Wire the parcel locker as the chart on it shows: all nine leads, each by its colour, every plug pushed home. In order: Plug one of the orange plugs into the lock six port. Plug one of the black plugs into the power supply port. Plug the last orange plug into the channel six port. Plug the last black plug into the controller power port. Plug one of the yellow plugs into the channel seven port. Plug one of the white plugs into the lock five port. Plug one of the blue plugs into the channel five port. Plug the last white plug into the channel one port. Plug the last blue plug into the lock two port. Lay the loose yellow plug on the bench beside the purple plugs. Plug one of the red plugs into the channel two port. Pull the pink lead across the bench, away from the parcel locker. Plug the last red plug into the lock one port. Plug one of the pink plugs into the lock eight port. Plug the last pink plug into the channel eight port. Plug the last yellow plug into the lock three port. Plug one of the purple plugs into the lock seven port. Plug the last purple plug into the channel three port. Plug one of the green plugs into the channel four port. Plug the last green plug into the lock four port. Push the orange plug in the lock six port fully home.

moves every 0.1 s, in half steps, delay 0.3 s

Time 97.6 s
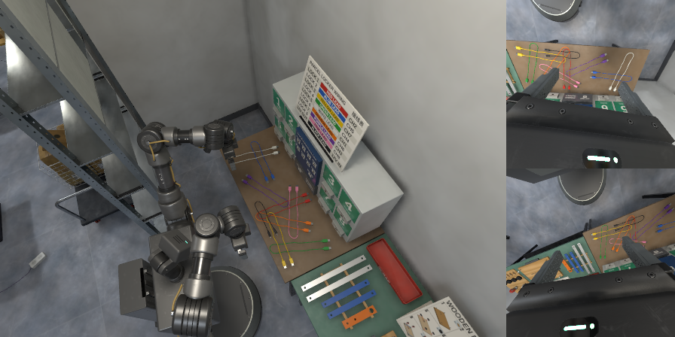C560 R465784334500600500473500596110e442728268 L448806438500600500473500596110e384739424

hold
R500496500 L500496500
R500486500e500486500 L500486500e500486500
R500472500e502472499 L500472500e500472500
R499458498e502458499 L499458498e498458501
R499448498e494454502 L499448498e502452496
R499440498e486452505 L499440498e502448490
R500444500e490452504 L500444500e502450493
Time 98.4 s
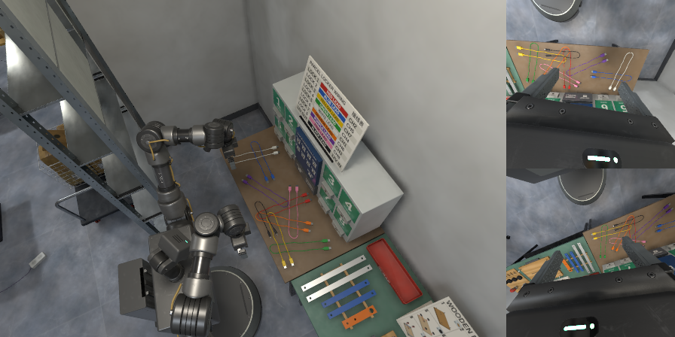C560 R465782334500600500473500596110e442726268 L448804438500600500473500596110e384737424

R500452500e497454500 L500452500e502452499
R502456499e502454499 L502454499e501454502
R502458499e504454499 L502458499e500456503
R502456499e503454500 L502456499e500456503
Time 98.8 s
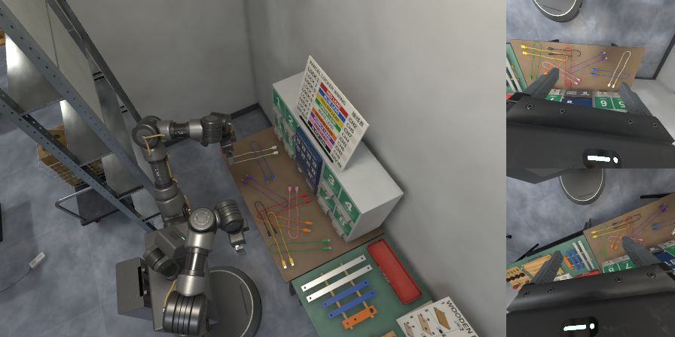C560 R465772334500600500473500596110e440717269 L447794438500600500473500596110e384727423

R500456500e503454500 L500456500e498454501
R500452500e498454501 L500452500e499452498
R500454500e500454500 L499454498e500454500
R500452500e498454501 L499452498e500454500
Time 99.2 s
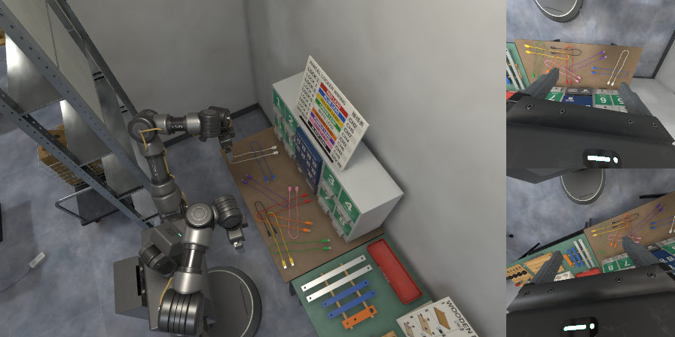C560 R465762334500600500473500596110e440708269 L448784438500600500473500596110e385718423

R500454500e502454499 L500454500e498454501
R500454500e502452499 L500454500e498454501
R499462498e510454496 L500462500e498456507
R499474498e517462495 L500472500e498466510
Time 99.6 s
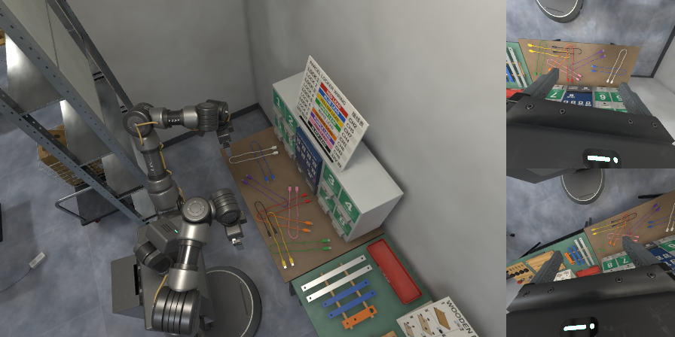C560 R465754334500600500473500596110e440699269 L448776438500600500473500596110e385709423

hold
hold
hold
R500496500
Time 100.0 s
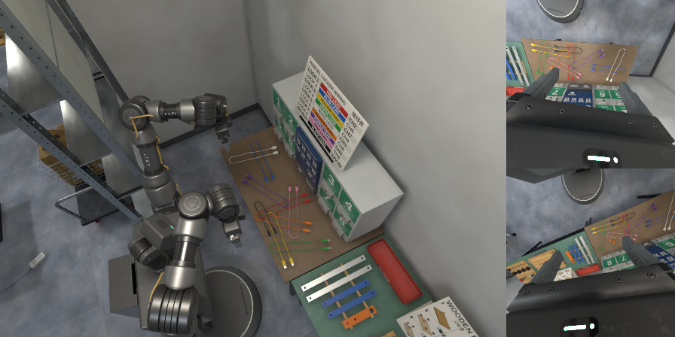C560 R465746334500600500473500596110e442690268 L447768438500600500473500596110e384701424

L499498498
hold
hold
R503500500500502500500
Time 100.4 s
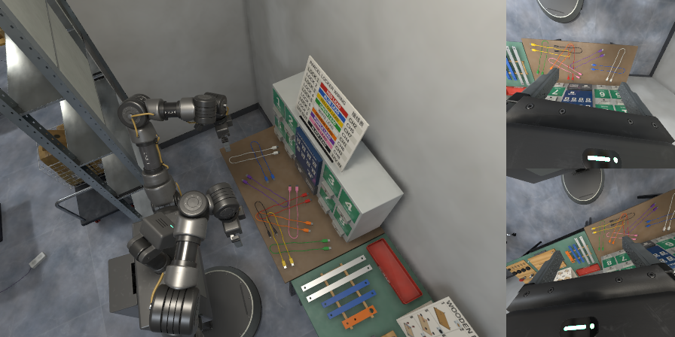C560 R465746334500600500473500596110e442689268 L448767438500600500473500596110e384700424

R506502500501506502500
R510504499503512503500
R514506498504516505500
R518510500505520506500e533504487
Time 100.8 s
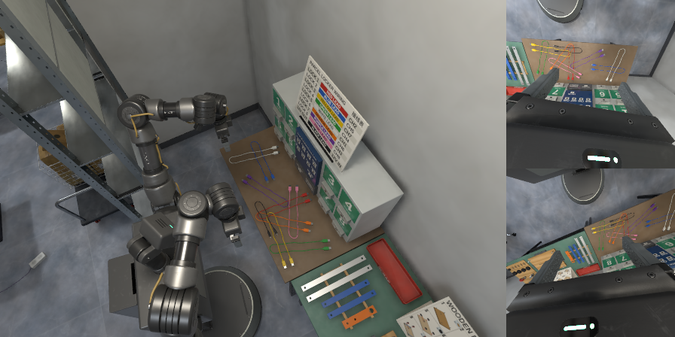C560 R465745334500600500473500596110e442689268 L447767438500600500473500596110e384700424

R521512500505524506500
R526514499505530509500
R530516501506536510500e554512480
R534520502508542512500
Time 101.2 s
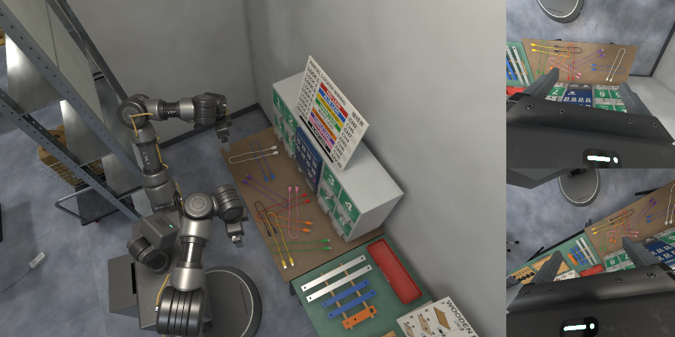C560 R467746334498600502481498598110e447690267 L447767438500600500473500596110e384700424

R537522502508546515500e567520470
R538524501507550518500
R543528500507554520500e575530467
R544532502507560523500
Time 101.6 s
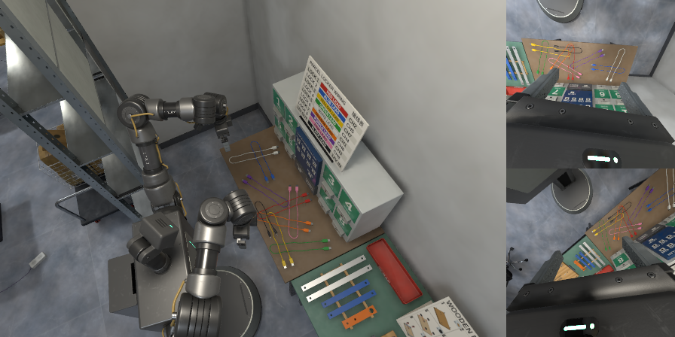C560 R473750335492599508507493600110e457692263 L447767438500600500473500596110e384700424

R545536500507564526500e582544460
R548538500507568529500
R550542499504570531500e581556456
R550544499502574536500
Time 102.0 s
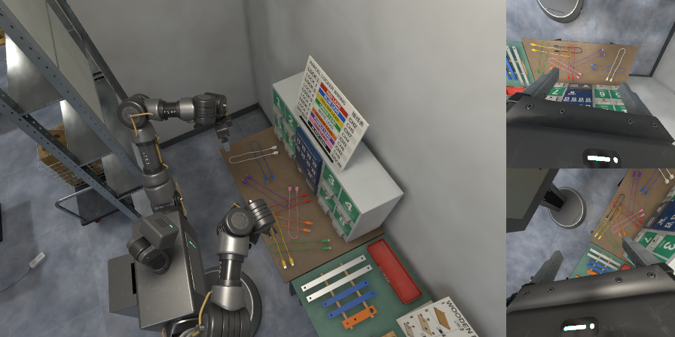C560 R480754335485598515537492592110e471698258 L448767438500600500473500596110e384700424

R551548498500578540500e577568454
R551550498500580543500
R551554495497582545500e569578448
R553556494495584549500
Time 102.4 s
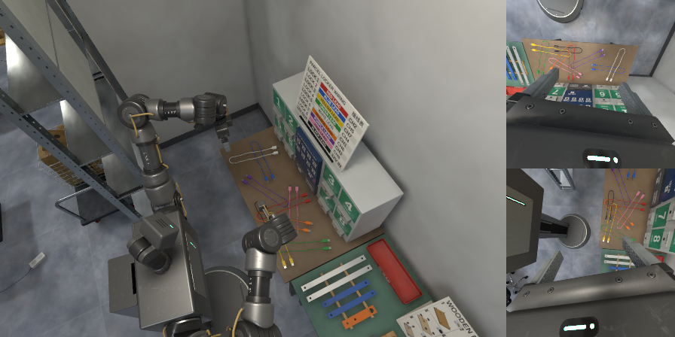C560 R490763335474592529579503561110e487709250 L448767438500600500473500596110e384700424

R553560491494584553500e556588446
R553562488492584558500
R551564485490584559500
R549566481489584560500e537594442
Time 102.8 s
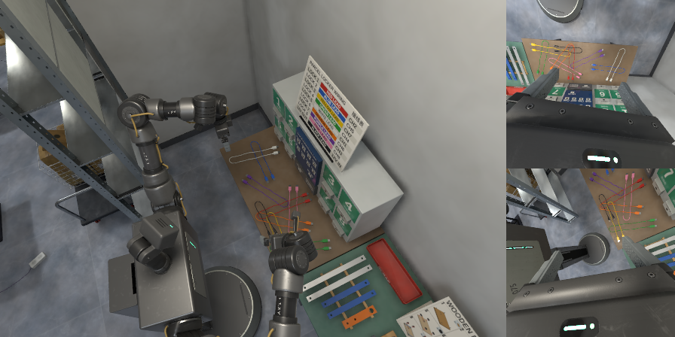C560 R500773335468584544595531511110e501724241 L448767438500600500473500596110e384700424

R550568478489584563500
R547568475487582564500
R544572472488580566500
R542572469488578566500e504586441
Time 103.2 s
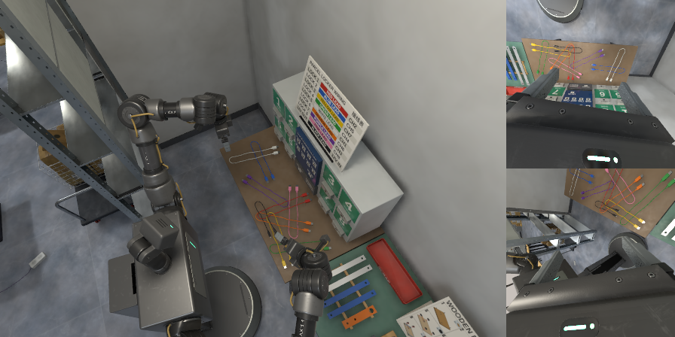C560 R509784332465575556573559466110e510743230 L448767438500600500473500596110e384700424

R539572466488574566500
R535568464487570564500
R531568462489568563500
R531564462489564560500
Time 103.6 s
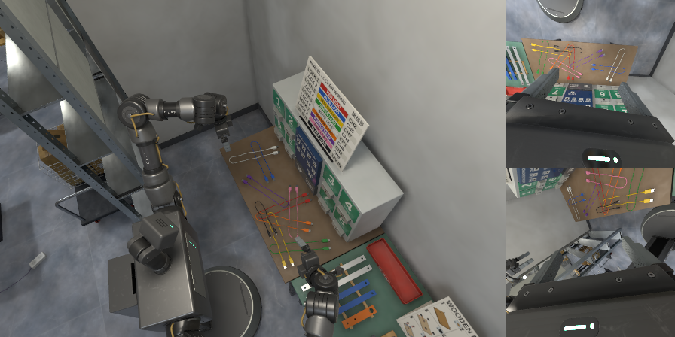C560 R519800327470565570506575434110e513761219 L448767438500600500473500596110e384700424

R527564461492562558500
R524562460492558555500
R521558460492554549500
R517552461493548546500
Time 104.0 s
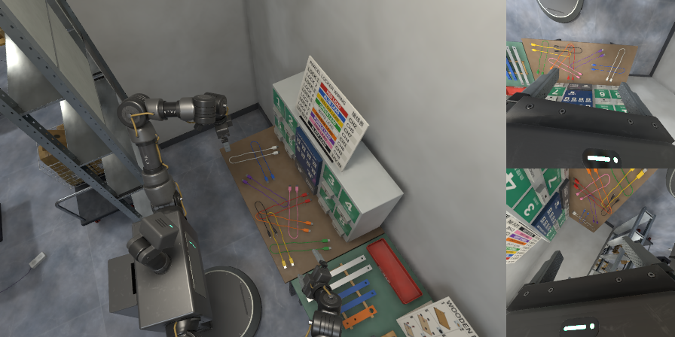C560 R526813320478559578446559440110e511774209 L448767438500600500473500596110e384700425

R514546464494542542500
R511542467496538538500
R509538471496534532500
R507532475497530527500
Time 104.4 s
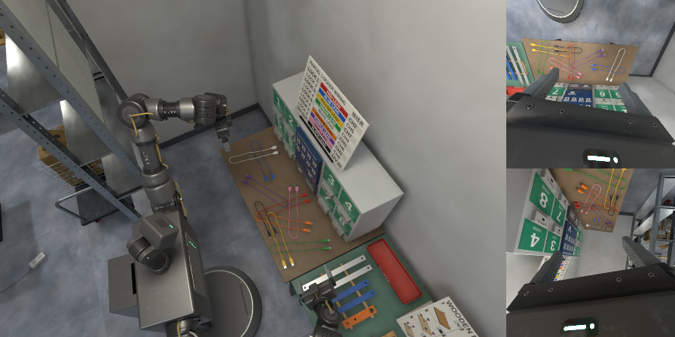C560 R530824312487557581412532464110e507784200 L448767438500600500473500596110e384700425

R506524479497524521500
R504518483499518517500
R501514489498512513500
R500508494
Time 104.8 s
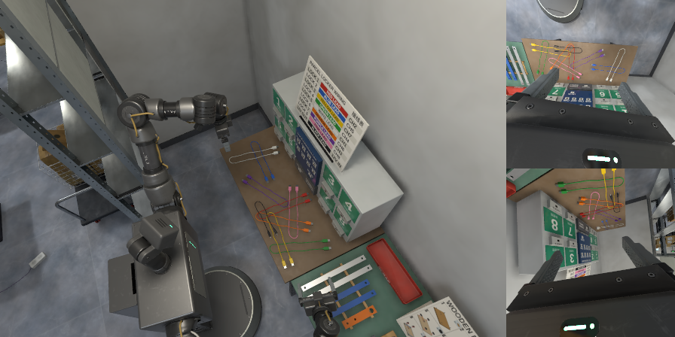C560 R532831307493557582402511483110e503789195 L448767438500600500473500596110e384700424

R500502497500502503500
hold
R500500500
hold
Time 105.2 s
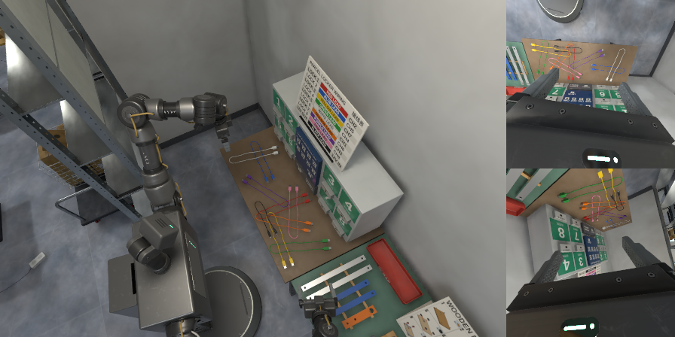C560 R532835304496557582400500495110e502791193 L448767438500600500473500596110e384700424

hold
L498500501
L498504507499502498500
L496510514499504496500
L494518524498506494500
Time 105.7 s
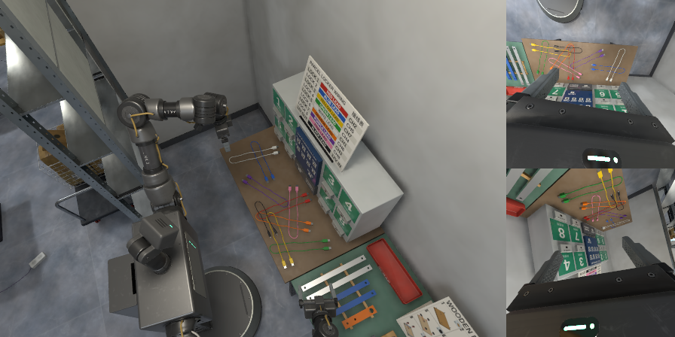C560 R532835304496557582400500495110e502791193 L448767438500600500473500596110e384700424

L494526532496508493500
L493534541495510491500
L493544546495512488500
L492556549495514486500
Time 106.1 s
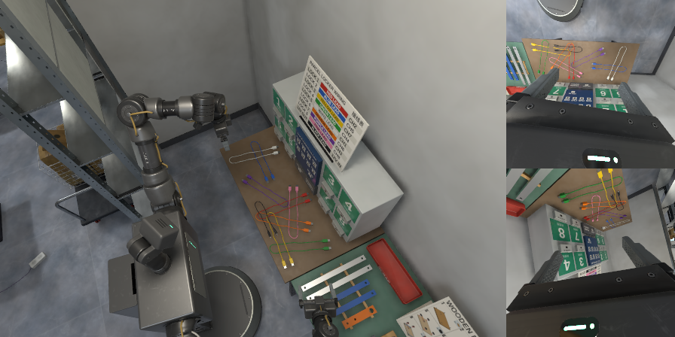C560 R532835304496557582400500495110e502791193 L447769441503600499476502597110e382702427

L494568551493518482500
L495578549493520480500
L500590548494522478500e459586562
L509602540493524477500
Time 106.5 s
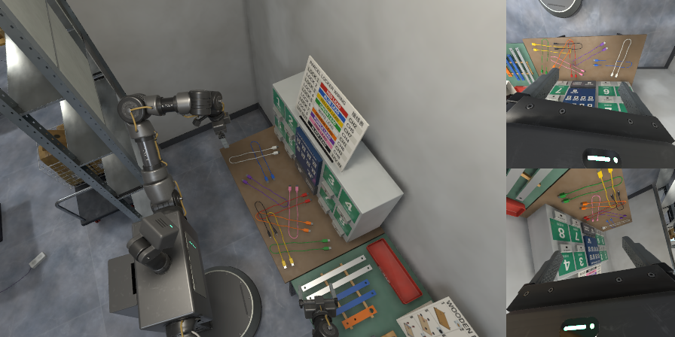C560 R533835304496557582400500495110e502791193 L446777448509599495483506598110e377710436

L518614530493526477500
L527622516493526474500
L535628501495528473500
L548632485495528470500
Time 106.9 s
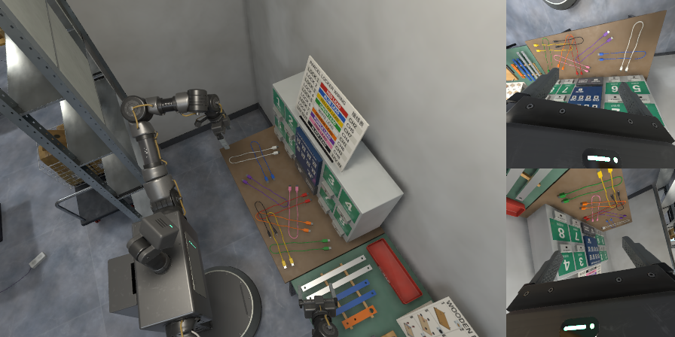C560 R532835304496557582400500495110e502791193 L446797458523596486502514599110e369726448

L561634473496526469500e507646547
L573630465496518471500e519650540
L586628465495506473500
L596626467493494477500e545652521
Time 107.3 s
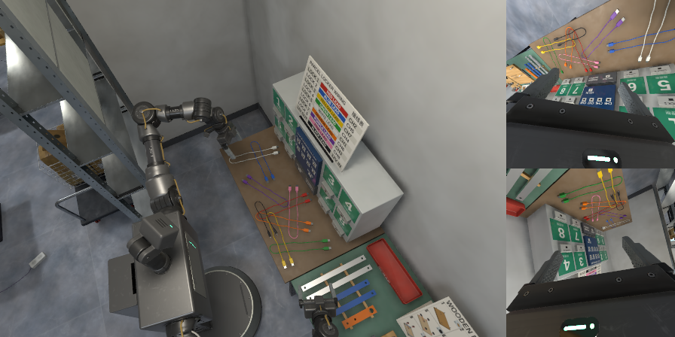C560 R532835304496557582400500495110e502791193 L452819459535591478521515597110e366750460

L604622464494486481500e559646510
L611618451495484486500e574640499
L613612435497486487500e587626490
L612602421498488491500e592614481
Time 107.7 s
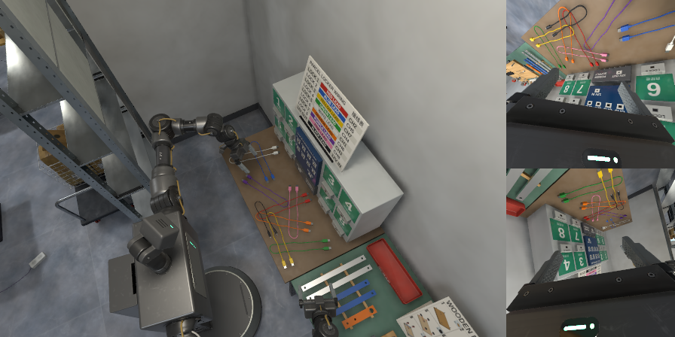C560 R533835304496557582400500495110e502791193 L470846451551581472529515595110e372779467

L611592408499492493500e600604471
L609578400502494493500e604590465
L599568395503496495500
L591554391506496495500e602566453
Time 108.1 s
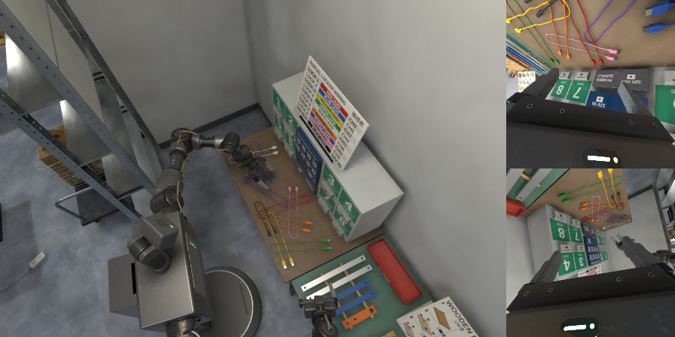C560 R532835304496557582400500495110e502791193 L492868438559577474522515596110e388805465

L585542391507498496500e600552450
L576532396509500498500e595538451
L566526400509502498500e587532451
L557518410510502496500
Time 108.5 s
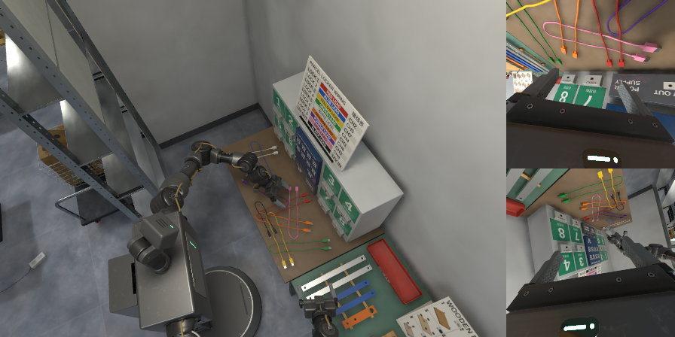C560 R533835304496557582400500495110e502791193 L511880418562575477521512597110e408822457

L548510418509502495500e567518458
L537506430507502496500
L529502442507502496500e547506469
L523502453506502498500
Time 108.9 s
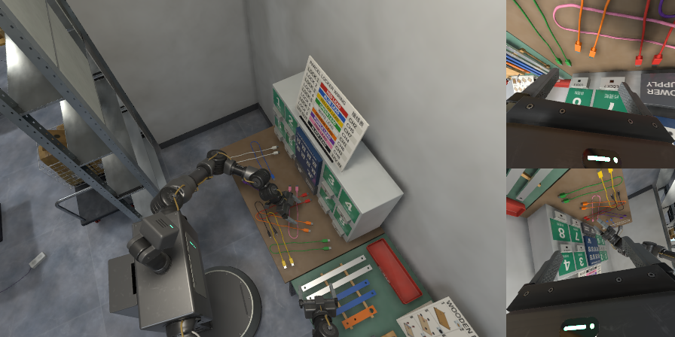C560 R533835304496557582400500495110e502791193 L524885399563575481523506597110e425828448

L516500467
L508500482502500499500
hold
hold
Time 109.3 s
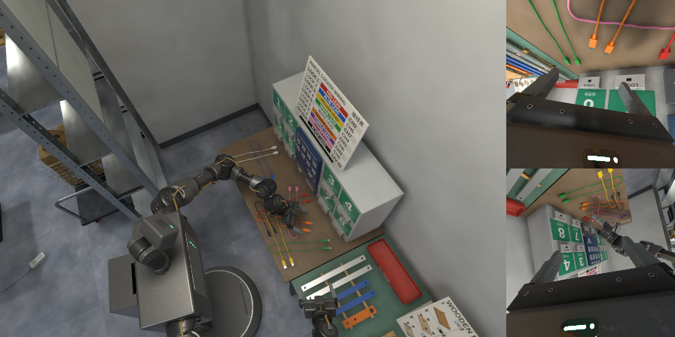C560 R533835304496557582400500495110e502791193 L530886388565574483524501597110e435830441

L498500501500500500495
L500504500
L500510500500500500482
L500518500
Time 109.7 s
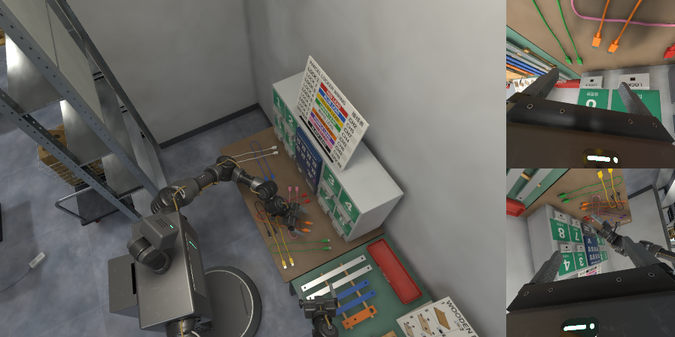C560 R532835304496557582400500495110e502791193 L530886386565574484524500597110e436831439

L500526500502498499480
L502536496e499512490
L502544496500498500475
L502544496
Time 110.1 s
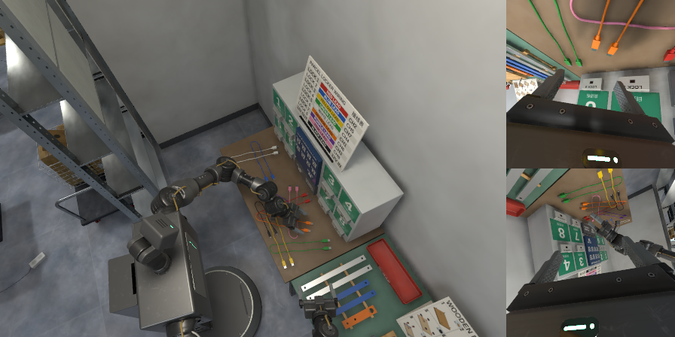C560 R532835304496557582400500495110e502791193 L531888387565574484524500597085e436832439

L500542497500500500482
L500538497
L502532499502498499493
L500526497
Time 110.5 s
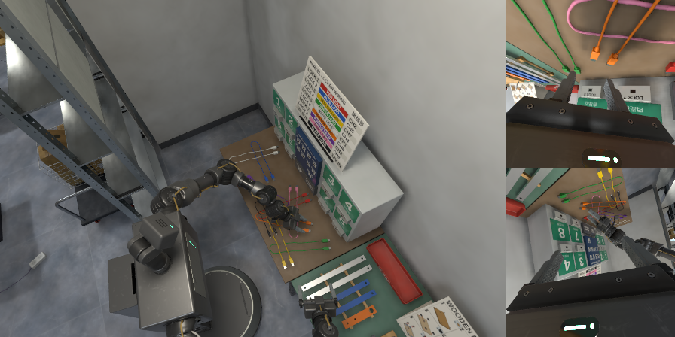C560 R532835304496557582400500495110e502791193 L531895386565574485523500597053e436835437

L500518497500498500497
L499512498
L500508500
hold
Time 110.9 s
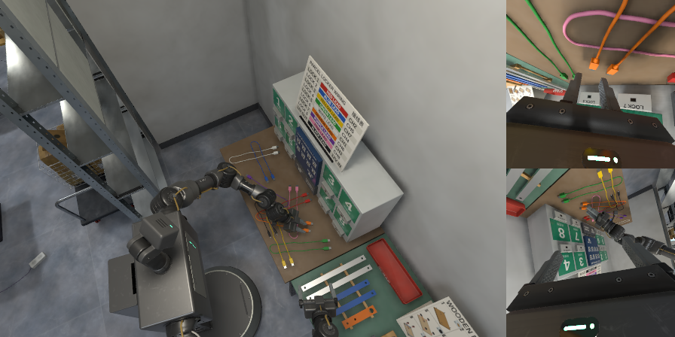C560 R532835304496557582400500495110e502791193 L531902385566574486522499598030e435838434

hold
hold
L500504500
L501510502
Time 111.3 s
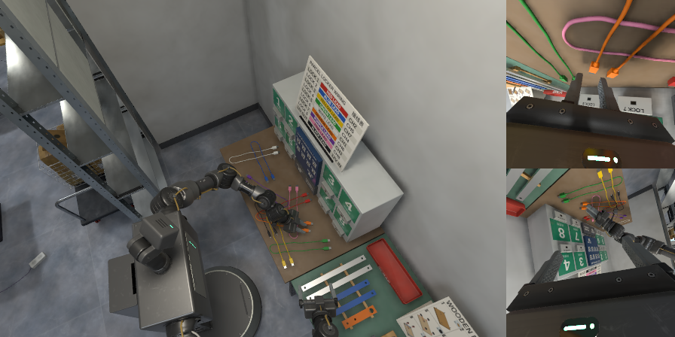C560 R532835304496557582400500495110e502791193 L531904385565574486522500598030e435839434

L504520502500502500500
L507528502
L508528501500502500500
L508524501
L504516502
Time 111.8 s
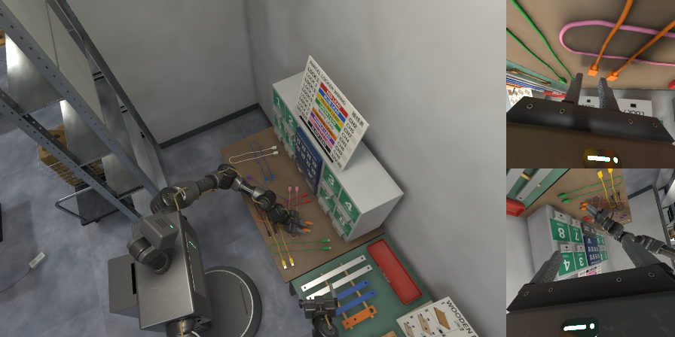C560 R532835304496557582400500495110e502791193 L532906386565574485523499597030e435839433

L501510502
hold
hold
L500500500
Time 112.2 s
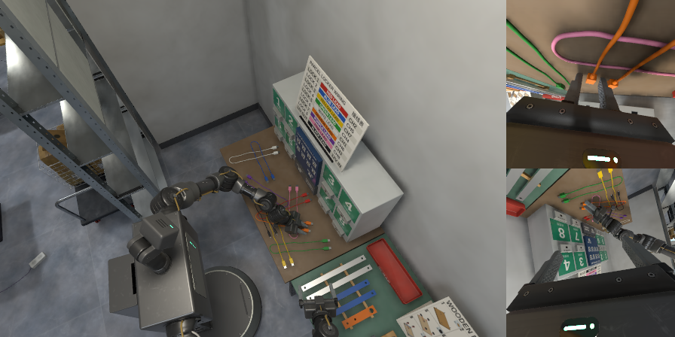C560 R533835304496557582400500495110e502791193 L533911386565574485523500597030e436841431

hold
hold
L500500500500500500470
hold
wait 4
